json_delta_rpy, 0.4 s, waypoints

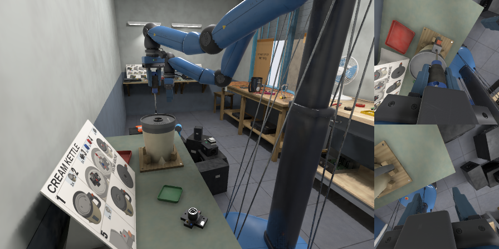R 455 -420 243, 0 0 -100, -14 -99 0, 65. L 531 -230 363, -1 0 -100, -93 -37 0, 33. Base. Camera 480 738 507, -10 -93 -35, -99 11 1

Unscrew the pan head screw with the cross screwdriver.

{"right": {"position": {"x": -0.2, "y": 0.1, "z": -0.2}}, "left": {"position": {"x": -0.1, "y": 0.7, "z": 0.4}, "rotation": {"roll": 0.0, "pitch": 0.0, "yaw": -30.2}, "grip": 0.00}}
